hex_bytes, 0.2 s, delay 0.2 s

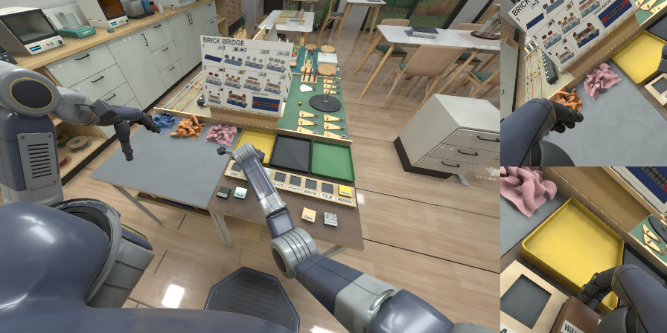R 4 599 477, 0 100 2, 28 -2 96, 43, tips 15 18 124, 24 77 125, 7 76 125, -10 43 56, -22 41 51. L -305 330 353, 0 100 0, -26 0 -97, 96, tips 15 12 123, 21 -106 124, 4 -106 125, -13 -107 122, -28 -104 102. Base. Head 15 51. Camera 648, 0 78 62, 100 0 0

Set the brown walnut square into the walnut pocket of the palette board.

7F47F48237ED8227F7B44800800800800800800800800800800800800800800800800800800800800800000800800800800800800800800800800800800800800800800800800800800
